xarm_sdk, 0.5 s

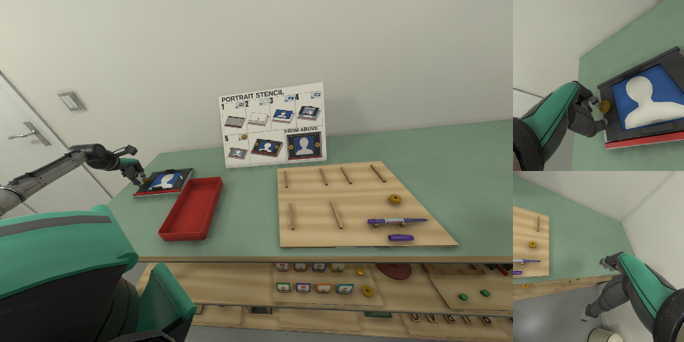R 531 -199 242, 0 0 -100, 100 0 0, 96, tips 15 -12 123, 21 106 124, 4 106 125, -13 107 122, -28 104 102. L 237 813 37, 0 0 -100, -62 -78 0, 12, tips 15 -28 124, 15 -66 125, 7 -44 74, -10 -40 66, -21 -39 60. Base. Head 41 26. Camera 166 60 409, 56 59 -58, 64 -75 -14
right.set_servo_cartesian([531.2, -199.0, 242.1, -179.9, 0.0, 90.0])
right.set_gripper_position(850)
right.move_thumb(15.0, -12.0, 123.1)
right.move_index(21.1, 105.7, 124.2)
right.move_middle(4.0, 106.2, 125.3)
right.move_ring(-12.5, 106.7, 121.6)
right.move_little(-28.2, 104.4, 102.2)
left.set_servo_cartesian([236.5, 812.8, 37.3, 179.9, 0.2, -38.3])
left.set_gripper_position(107)
left.move_thumb(14.8, -27.8, 124.1)
left.move_index(15.4, -66.3, 125.5)
left.move_middle(6.7, -43.5, 74.3)
left.move_ring(-9.8, -40.2, 65.8)
left.move_little(-21.2, -39.4, 59.8)
base.move(0.0, 0.0, 0.0)
head.move(41.0, 26.4)

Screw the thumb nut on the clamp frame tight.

right.set_servo_cartesian([532.0, -198.8, 241.6, -179.9, 0.0, 90.0])
right.move_thumb(14.9, -11.9, 123.1)
left.set_servo_cartesian([240.7, 810.2, 37.1, 179.9, 0.1, -38.2])
left.set_gripper_position(88)
left.move_thumb(15.2, -31.7, 124.1)
left.move_index(14.7, -65.7, 125.6)
left.move_middle(6.5, -43.5, 74.0)
left.move_ring(-9.9, -40.4, 65.5)
left.move_little(-21.0, -39.5, 59.4)
head.move(40.9, 26.3)
